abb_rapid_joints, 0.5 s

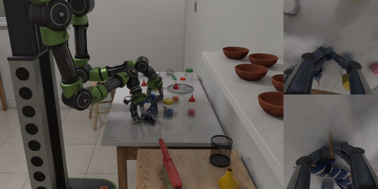R joints -54 6 92 -41 -104 -87, 381 67 23, 0 -1 -100, -68 74 -1, 13, tips 0 -16 146, 12 15 147, -12 15 147. L joints -1 -10 115 -7 -67 -162, 463 212 55, 0 -9 -100, 97 25 -2, 0, tips 0 4 142, 12 -3 144, -12 -6 145. Torso joints 618. Base. Camera 507 -1347 728, -7 93 -37, 100 7 -1
T_ROB_R: MoveAbsJ [-53.6,6.5,92.3,-40.9,-103.9,-87.4], vmax, fine, tool0;
T_ROB_R: g_MoveTo 13.4;
T_ROB_R: Set_thumb [0.0,-15.9,145.5];
T_ROB_R: Set_index [11.5,14.6,146.7];
T_ROB_R: Set_middle [-11.5,14.5,147.0];
T_ROB_L: MoveAbsJ [-1.3,-9.9,115.5,-6.6,-66.9,-161.8], vmax, fine, tool0;
T_ROB_L: g_MoveTo 0.0;
T_ROB_L: Set_thumb [0.0,3.9,142.2];
T_ROB_L: Set_index [11.5,-3.1,143.9];
T_ROB_L: Set_middle [-11.5,-5.7,145.3];
Set_torso [617.7];
Set_base [0.0,0.0,0.0];

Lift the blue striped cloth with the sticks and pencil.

T_ROB_R: MoveAbsJ [-53.5,6.9,91.6,-40.8,-104.0,-86.9], vmax, fine, tool0;
T_ROB_R: g_MoveTo 13.2;
T_ROB_R: Set_thumb [0.0,-15.4,145.5];
T_ROB_R: Set_index [11.5,14.7,146.7];
T_ROB_R: Set_middle [-11.5,13.8,146.9];
T_ROB_L: Set_thumb [0.0,-1.2,139.9];
T_ROB_L: Set_index [11.5,0.2,142.6];
T_ROB_L: Set_middle [-11.5,1.1,142.3];
Set_base [0.0,-0.1,0.0];
